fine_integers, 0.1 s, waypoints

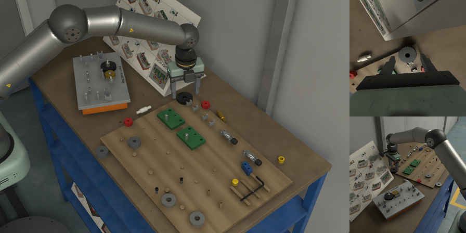R 664 -182 48, 0 0 -100, 94 -34 0, 69. Base. Camera -37 -1047 1040, 43 56 -71, 80 -60 0
66381,-18215,4813,25740,18003,-54,6923,0,0,0

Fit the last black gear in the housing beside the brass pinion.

66491,-18220,3780,25797,17989,-56,6923,0,1,0
